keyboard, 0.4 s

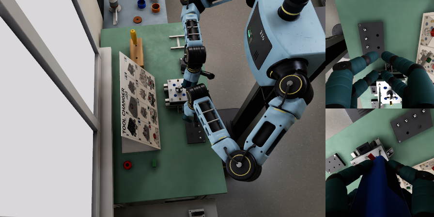R 104 1035 589, -1 100 1, -37 1 -93, 19, tips 20 -17 129, 19 18 130, -19 17 130, -19 -17 130. L 107 1073 440, 0 100 0, -100 0 -1, 3, tips 19 10 131, 19 -10 131, -19 -9 131, -19 10 131. Base. Camera 2106, -2 91 41, 100 2 0

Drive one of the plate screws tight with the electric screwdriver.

R> d1 f3 x15
